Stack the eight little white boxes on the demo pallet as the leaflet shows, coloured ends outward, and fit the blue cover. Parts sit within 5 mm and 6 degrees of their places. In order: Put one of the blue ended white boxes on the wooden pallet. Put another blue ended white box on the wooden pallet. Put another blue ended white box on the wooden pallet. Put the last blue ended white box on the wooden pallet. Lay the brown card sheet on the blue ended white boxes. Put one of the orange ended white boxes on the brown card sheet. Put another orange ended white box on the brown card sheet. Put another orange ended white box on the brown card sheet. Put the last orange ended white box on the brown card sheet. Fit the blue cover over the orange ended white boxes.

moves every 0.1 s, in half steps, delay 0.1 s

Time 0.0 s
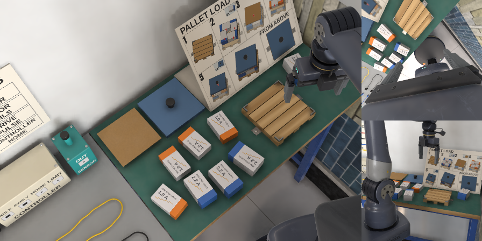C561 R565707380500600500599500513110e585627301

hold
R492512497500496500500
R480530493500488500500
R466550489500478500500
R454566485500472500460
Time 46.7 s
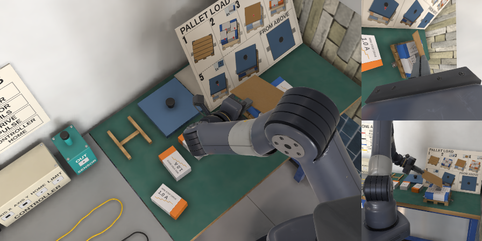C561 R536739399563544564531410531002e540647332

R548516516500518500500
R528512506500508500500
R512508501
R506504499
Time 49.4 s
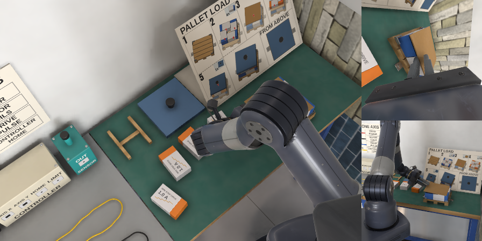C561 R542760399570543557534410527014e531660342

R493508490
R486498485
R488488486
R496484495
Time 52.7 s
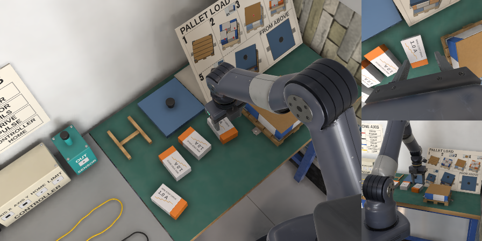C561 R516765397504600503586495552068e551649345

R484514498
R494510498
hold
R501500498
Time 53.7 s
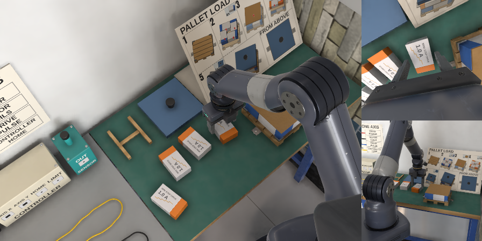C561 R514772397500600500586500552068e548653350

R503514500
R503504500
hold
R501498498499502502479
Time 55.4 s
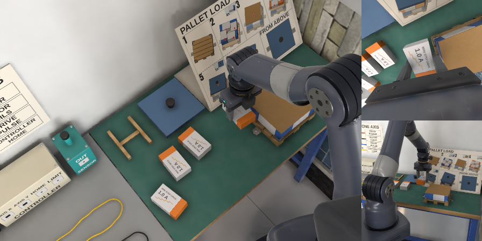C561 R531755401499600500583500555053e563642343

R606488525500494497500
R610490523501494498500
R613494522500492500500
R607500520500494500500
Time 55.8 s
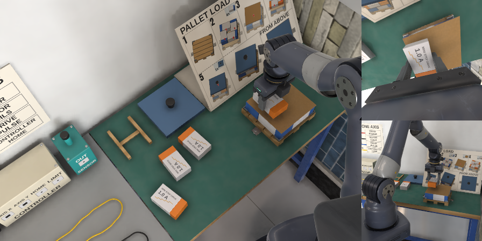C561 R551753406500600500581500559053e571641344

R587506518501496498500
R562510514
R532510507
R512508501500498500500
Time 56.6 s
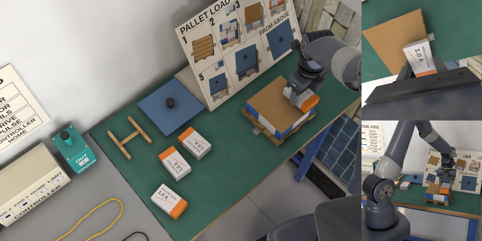C561 R572756410500600500578500562053e579642347

hold
hold
R500498497
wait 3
R498504499
R497512500
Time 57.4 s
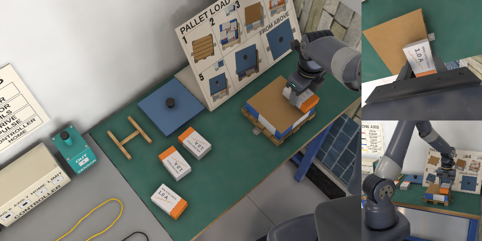C561 R571756410500600500578500562053e579642347

R498512499
R500508497
R500504497
R500502497
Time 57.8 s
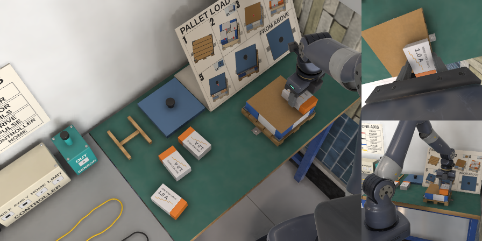C561 R571758410500600500578500562053e579643348

R500500497
hold
hold
R500500500500500500515
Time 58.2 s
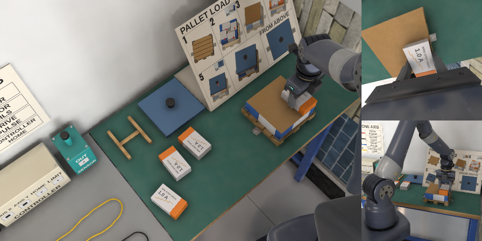C561 R571759410500600500578500562053e579643348

hold
hold
hold
R501494498
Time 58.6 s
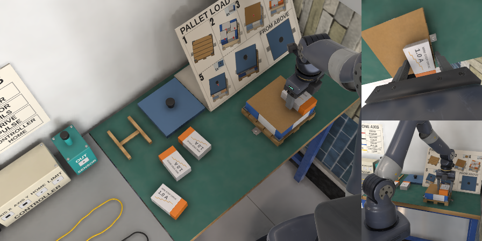C561 R570759410500600500578500562068e579643349

R502470497
R499446494
R479428484500498500500
R456426472500496500500
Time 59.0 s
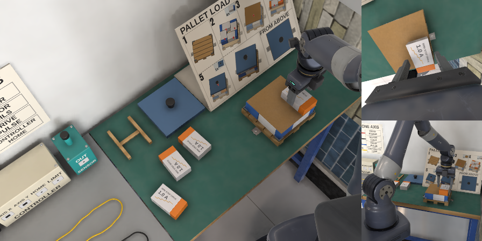C561 R569749409500600500578500563068e579639342

R436454455500494500500
R422488441500494500500
R415512434500496500500
R413522430500496500500
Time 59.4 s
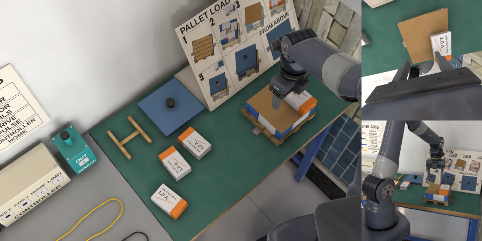C561 R555744399500600501576499565068e575635334

R412522431499494502500
R411520436499494502500
R408520436499496502500
R408522433499496502500
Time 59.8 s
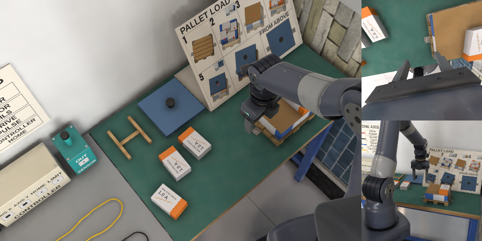C561 R532749383501600500573499568068e566635329

R410522433499494502500
R413522432499494502500
R415524436500494503500
R416528439
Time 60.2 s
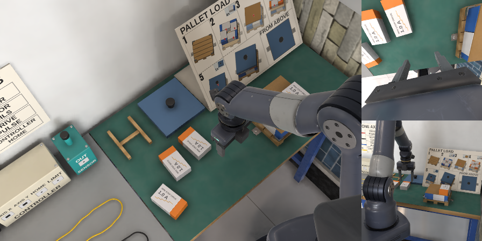C561 R515753370500600500570500571068e559636327

R414526438499496502500
R417524438500494500500
R418520436500494500500
R419520434499494502500
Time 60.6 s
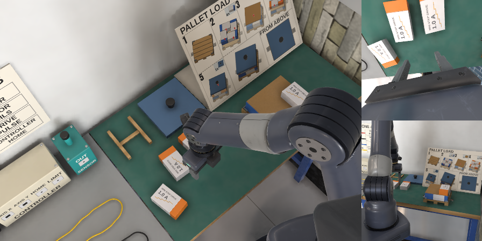C561 R497759357501600501568499574068e548640324

R420524437
R420528440499496502500
R431528448499496502500
R450526463
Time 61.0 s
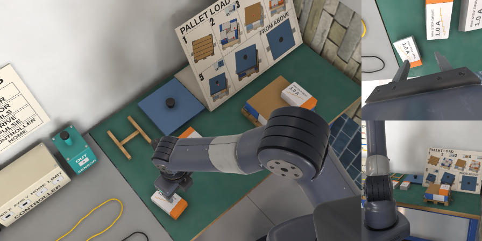C561 R479765343501600500565499576068e536645320

R471518478500498503500
R487508490
hold
hold
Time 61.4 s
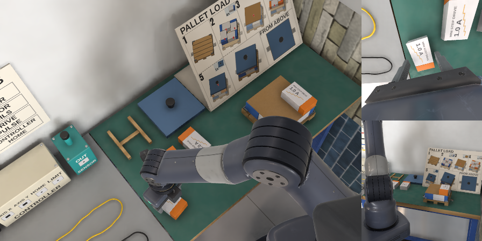C561 R473768339500600500564500577068e530649318

hold
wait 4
R503516502
R500532503
R499534502
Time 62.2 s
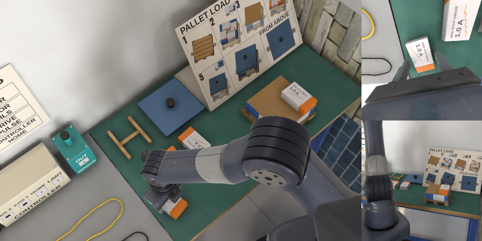C561 R473772339500600500564500577068e528651319

R499526502
R500514500
hold
hold
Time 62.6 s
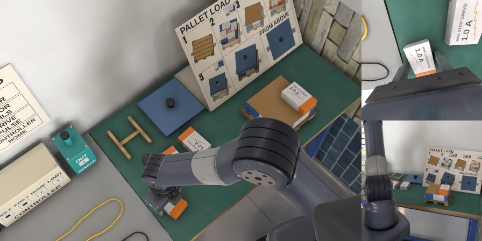C561 R473775339500600500564500577068e526653320

R503498500500500500479
hold
hold
hold
hold
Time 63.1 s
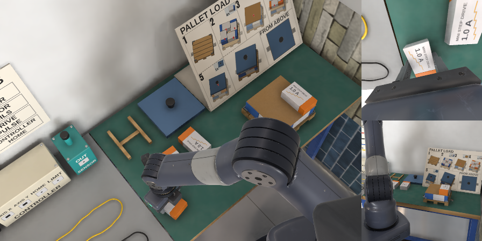C561 R473775339500600500564500577053e526653320

hold
hold
R501498498500500500490
hold
hold
R502498501
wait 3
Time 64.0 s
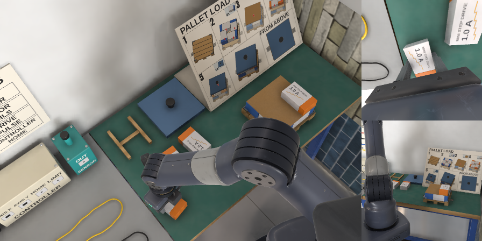C561 R473775339500600500564500577053e526653320

R503470500
R508442503500502500500
R524440515500514500500
R544452528500528500500
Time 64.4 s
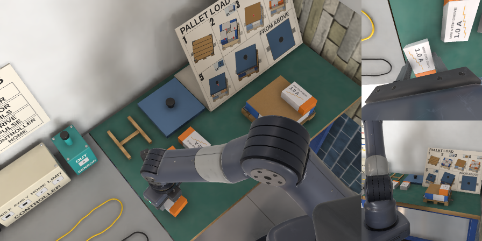C561 R474768340500600500566500575053e529650319

R560464537500534500500
R566474542500536500500
R564482541500538500500
R564484538500538500500
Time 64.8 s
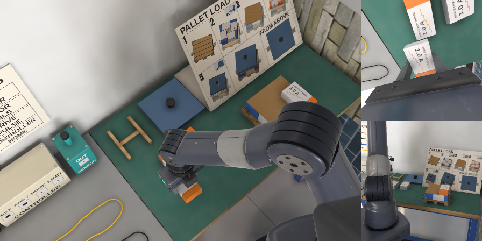C561 R488760349499600500585500553053e542642321

R563486540500538500500
R560488540500538500500
R563488540501538498500
R564488538501536498500
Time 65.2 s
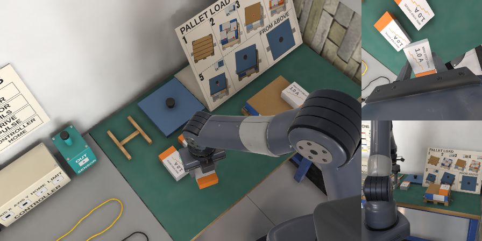C561 R501758358499600500597500526053e550639324

R565488536500538500500
R566486539500538500500
R567486540500538500500
R568486543501538498500
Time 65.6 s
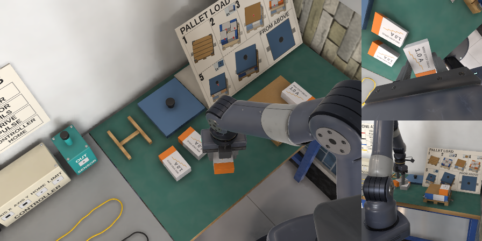C561 R515755367499600500600501498053e558636325

R566488542501538498500
R561488538500536500500
R561486538500538500500
R564486541501538498500
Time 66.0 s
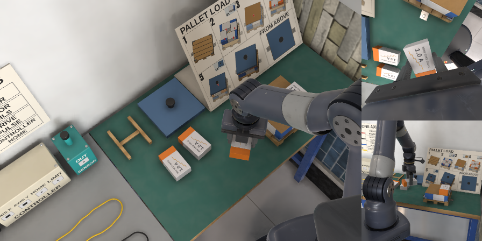C561 R529753376499600500595501469053e565635327

R564486541501538498500
R563484540500538500500
R563484540500538500500
R562486541500536500500
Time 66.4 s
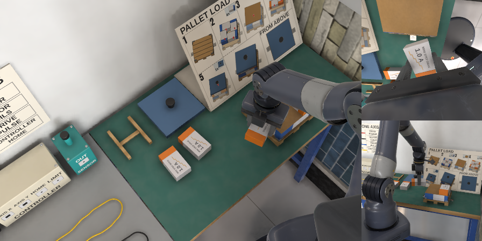C561 R542750385500600500582500443053e570634329

R562488541501536498500
R561490538501536498500
R555494534500530500500
R542496527500520500500
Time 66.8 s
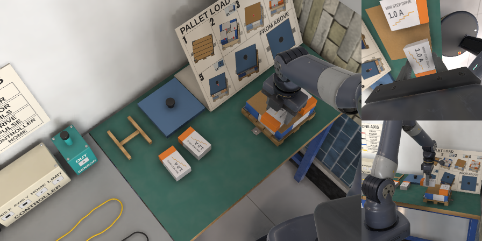C561 R555748393500600500565500424053e575634332

R525500516
R511504506
R504502501
hold
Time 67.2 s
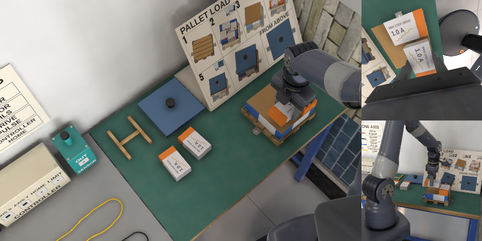C561 R558748396500600500562500422053e576635333

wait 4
R501500498
hold
hold
hold
R501508496
R500518493
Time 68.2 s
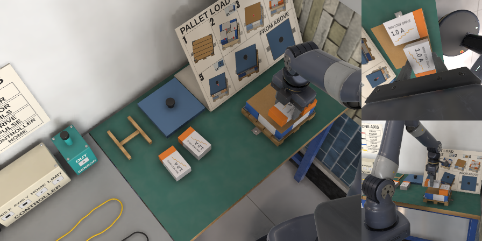C561 R559749395500600500562500422053e576635334

R502526497
R504528501
R506526502
R508522503
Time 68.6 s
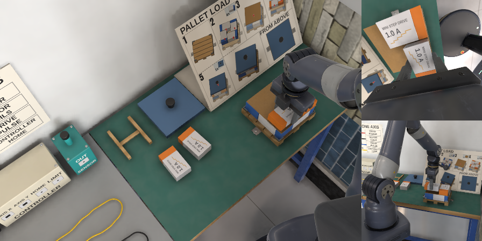C561 R559755395500600500562500422053e575637337

R506516502
R503512500
R501506498
R501502498
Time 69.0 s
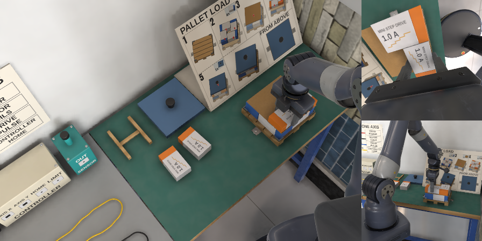C561 R560758396500600500562500422053e575638340

hold
hold
R501500498500500500515
hold
hold
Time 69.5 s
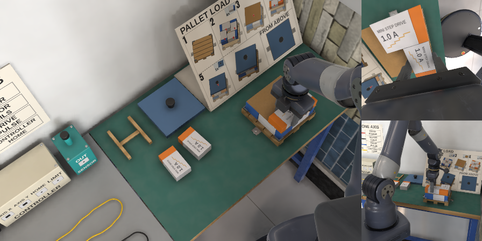C561 R560759396500600500562500422058e574638340

R501498498
R501494498
R500470497500498500500
R496446495500494500500
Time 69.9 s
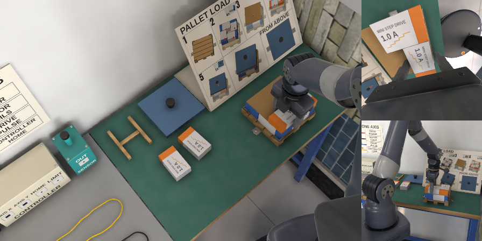C561 R560758395500600500562500422068e575638339

R478442489500482500500
R456450485500468500500
R436474482500462500500
R427498478500462500500
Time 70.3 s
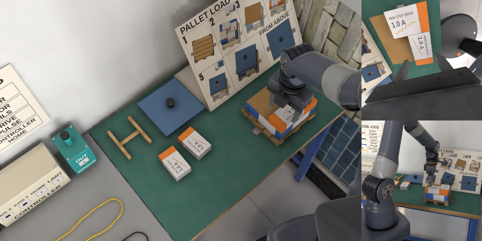C561 R553746393500600501575500434068e573634331

R426512475500462500500
R429514474500462500500
R431514476499462502500
R431514478499462502500
